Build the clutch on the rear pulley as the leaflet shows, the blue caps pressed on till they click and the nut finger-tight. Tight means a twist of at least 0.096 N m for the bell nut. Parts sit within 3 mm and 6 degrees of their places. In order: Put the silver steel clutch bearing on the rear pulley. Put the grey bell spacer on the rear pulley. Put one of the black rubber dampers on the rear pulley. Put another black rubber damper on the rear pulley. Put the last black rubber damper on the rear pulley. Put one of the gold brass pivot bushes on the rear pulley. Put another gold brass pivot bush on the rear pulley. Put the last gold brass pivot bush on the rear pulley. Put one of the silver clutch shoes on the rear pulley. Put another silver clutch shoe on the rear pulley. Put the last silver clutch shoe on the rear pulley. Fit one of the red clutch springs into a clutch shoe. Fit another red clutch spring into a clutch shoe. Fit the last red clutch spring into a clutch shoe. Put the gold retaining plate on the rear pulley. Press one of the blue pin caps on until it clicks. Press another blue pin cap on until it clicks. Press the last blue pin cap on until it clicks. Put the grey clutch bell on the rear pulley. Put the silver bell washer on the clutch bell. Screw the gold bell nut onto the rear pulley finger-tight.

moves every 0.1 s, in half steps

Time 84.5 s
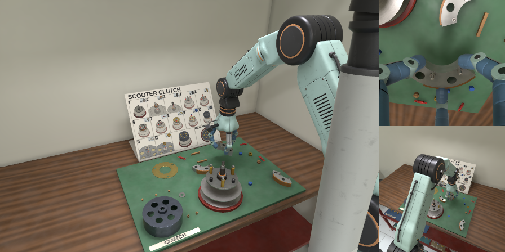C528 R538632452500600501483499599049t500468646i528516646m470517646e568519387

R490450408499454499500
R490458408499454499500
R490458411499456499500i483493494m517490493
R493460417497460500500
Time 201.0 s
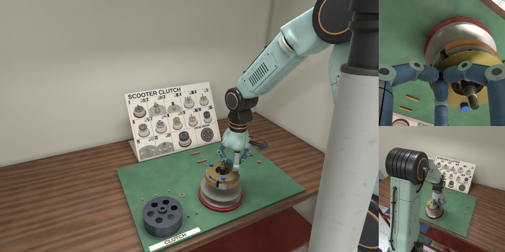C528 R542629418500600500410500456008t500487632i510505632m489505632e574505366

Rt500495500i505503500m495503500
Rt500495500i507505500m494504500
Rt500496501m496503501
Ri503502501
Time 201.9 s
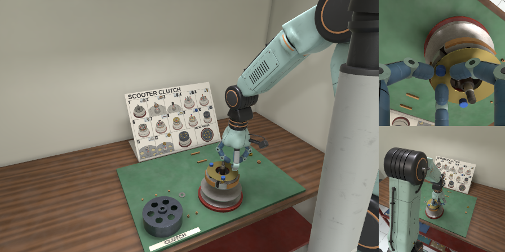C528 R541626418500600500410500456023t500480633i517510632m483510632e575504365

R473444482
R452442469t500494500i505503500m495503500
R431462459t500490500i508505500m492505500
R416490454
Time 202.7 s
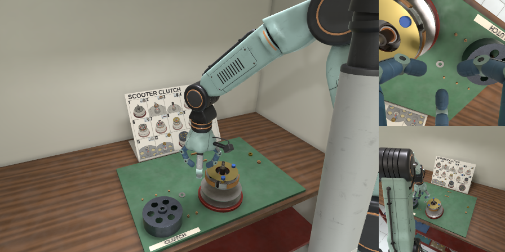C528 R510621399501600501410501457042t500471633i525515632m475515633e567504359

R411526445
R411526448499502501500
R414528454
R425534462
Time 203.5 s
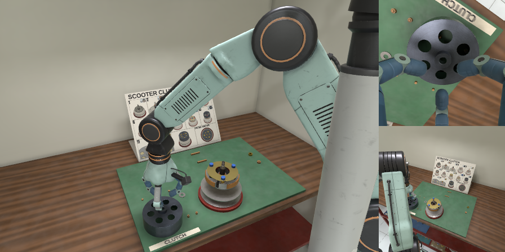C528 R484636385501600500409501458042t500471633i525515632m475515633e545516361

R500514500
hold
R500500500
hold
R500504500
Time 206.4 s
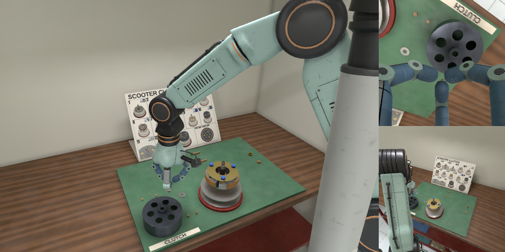C528 R491622390500600500410500457010t500485631i511506630m489506630e554510360

R572442543
R581454546i502501502m498501502
R585462548t500500501
R587466549
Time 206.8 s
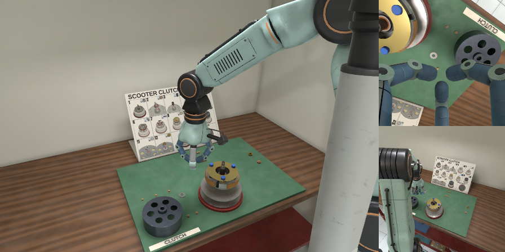C528 R509611400499600500410499457013t500485632i513507633m487507632e568503357

R588468550
R587468552
R575480546
R560496539
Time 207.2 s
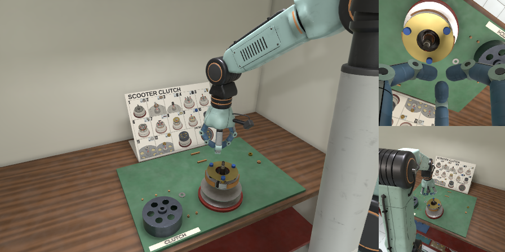C528 R527606410499600500410499457013t500485633i513507633m487507632e577501354

R543516528
R528532520
R513542510
R503546503
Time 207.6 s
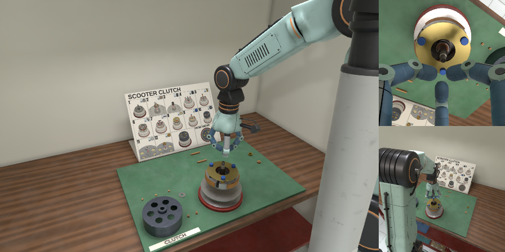C528 R532613414500600500410500457014t500485633i513507633m487507632e577501357

R499540499
R497530497
R499514499
R499504499
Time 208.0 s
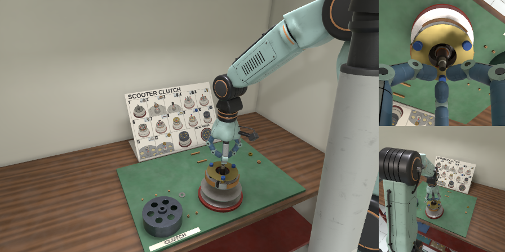C528 R532619414500600500410500457014t500485633i513507633m487507632e575503360

hold
R500500500
R500498500
R491484494
R480472486t500494500i505503500m495503500
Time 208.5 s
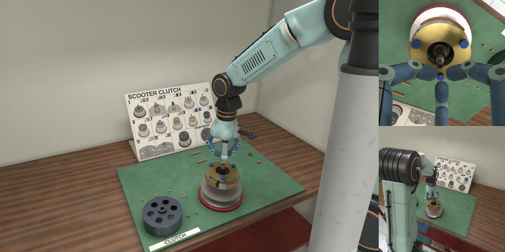C528 R531616413500600500410500457014t500485633i513507633m487507632e575502359

R455480472t500486501i512507500m488507500
R430496457
R416512451
R412522452t500497499i504502500
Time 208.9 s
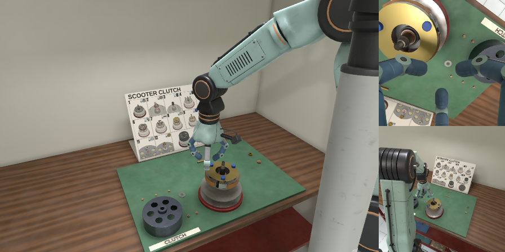C528 R515616403501600500410501457040t500471634i524514633m476514632e571503358

R409526450
R412526450t500500499
R415528450
R419530451
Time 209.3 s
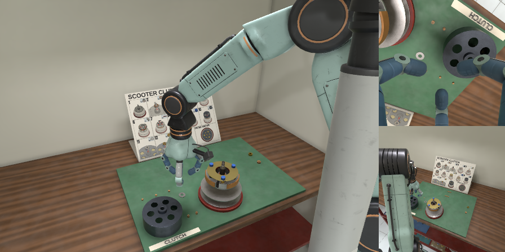C528 R498621393501600500410501457041t500471632i525514633m475514632e559507360

R431538459
R442546465
R459548473
R473548482
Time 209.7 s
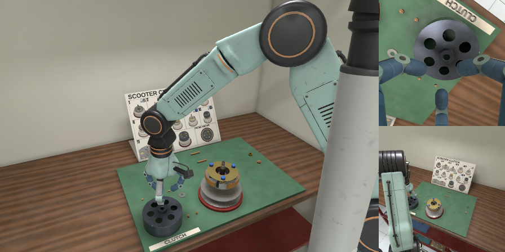C528 R484632385501600500410501457041t500471632i525514633m475514632e548514361

R486540489
R496528496
R500514500
hold
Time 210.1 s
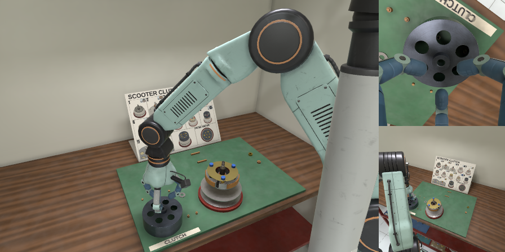C528 R483637384500600500410500457041t500471632i525514633m475514632e543516362

hold
R500520503
R500538503
R500544503
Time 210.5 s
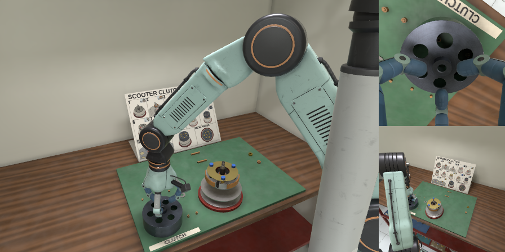C528 R483643385500600500410500457041t500471632i525514633m475514632e541518363

R501542501
R501530501
R500514500
R500504500
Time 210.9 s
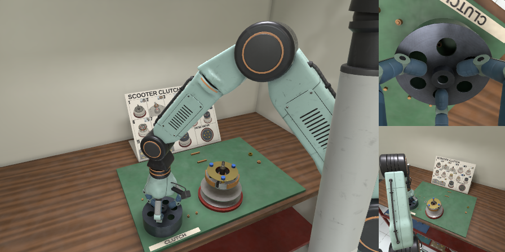C528 R483648385500600500410500457041t500471632i525514632m475514632e538521364

hold
Rt500507500i495498500m505498500
Rt500513500i490494500m510495500
hold
Rt500499500i499499500m501499500
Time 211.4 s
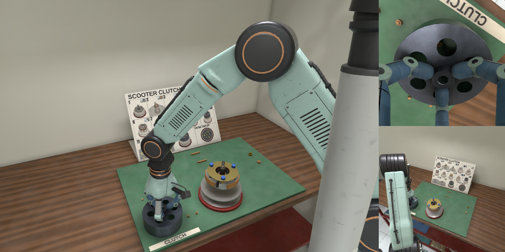C528 R483648385500600500410500457024t500481632i519511632m482510632e538521364

Rt500500497i495497496m504498496
Rt500504495i490494492m508495493
Ri490495494
Rt500502499i494496496m505497497
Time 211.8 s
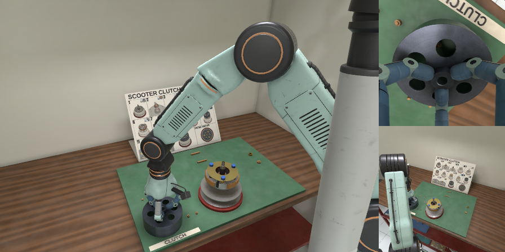C528 R483648385500600500410500457023t500481630i518510631m483509630e538522364

R500496503i494497497
R500494503t500502499
R500492500m506498497
R500490500t500504498i492496495m507497496
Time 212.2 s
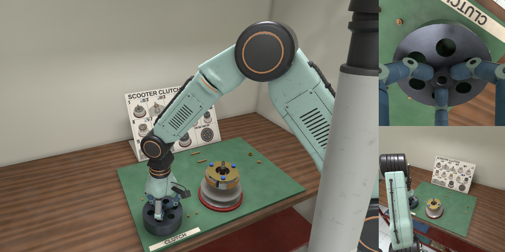C528 R483648385500600500410500457023t500480631i518510631m483509630e539521364

R500484500t500505497i491495494m509496495
R500482500t500506497i490494494
R500484500
Ri490495494
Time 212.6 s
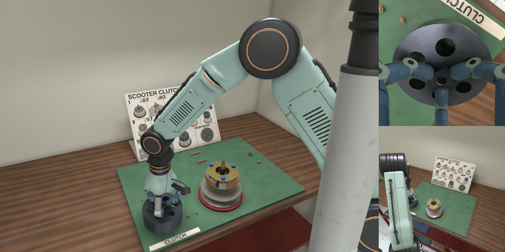C528 R483645385500600500410500457023t500480631i517510631m484509631e540520364

Rm509496494
hold
R500494500
R504472501
R510448504
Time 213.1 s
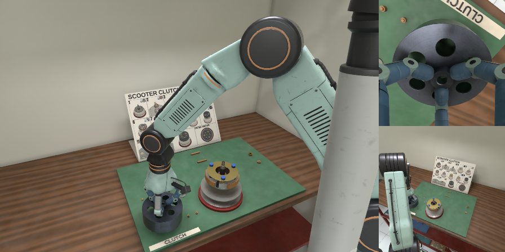C528 R483644385500600500410500457023t500480631i517510631m484509631e541519363

R523430514
R535422524
R545426528
R554430531
